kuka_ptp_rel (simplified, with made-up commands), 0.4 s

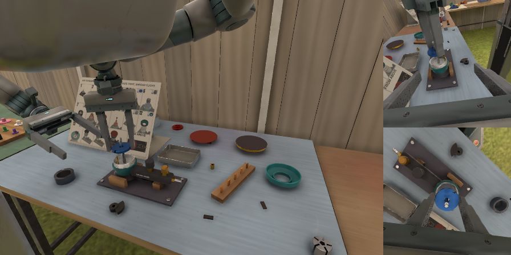R joints 75 -15 -115 104 -110 74 -87, 305 184 130, 0 0 -100, -53 85 0, 57. L joints 27 80 -89 105 164 -44 37, 272 307 129, 0 -91 -41, -100 0 0, 128. Torso joints 938. Base. Camera -105 -228 431, 83 36 -42, 38 -92 -2

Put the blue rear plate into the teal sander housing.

R: PTP_REL {A1 -0.96, A2 0.35, A3 0.47, A4 -0.16, A5 -0.68, A6 0.84, A7 -0.42}
R: GRIP(51.3)
L: PTP_REL {A1 -0.04, A2 -0.07, A3 0.00, A4 -0.10, A5 0.03, A6 -0.03, A7 -0.06}
